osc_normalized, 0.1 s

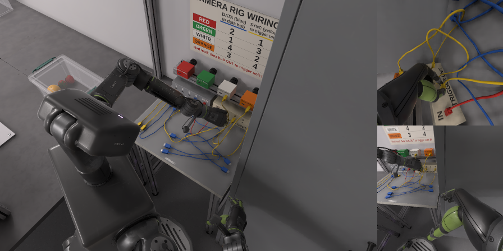R 312 -145 135, -14 61 -78, 98 22 0, 96, tips 15 -12 123, 21 106 124, 4 106 125, -13 107 122, -28 104 102. L 598 219 54, 65 27 -71, -39 92 0, 0, tips 15 -36 124, 16 -57 126, 7 -45 63, -10 -43 55, -22 -42 51. Base. Camera 61 -356 1085, 30 50 -81, 85 -53 -1

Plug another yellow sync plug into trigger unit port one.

[0.000, 0.000, 0.000, 0.000, 0.000, 0.000, -1.00, 0.000, 0.000, 0.000, 0.000, 0.000, 0.000, 0.000, 0.000, 0.000, 0.000, 0.000, 0.000, 0.000, 0.000, 0.000, 0.008, 0.002, 0.000, 0.000, 0.000, 0.014, 0.99, 0.000, 0.000, 0.000, 0.000, 0.000, 0.000, 0.000, 0.000, 0.000, 0.000, 0.000, 0.000, 0.000, 0.000, 0.000, 0.000, 0.000, 0.000]
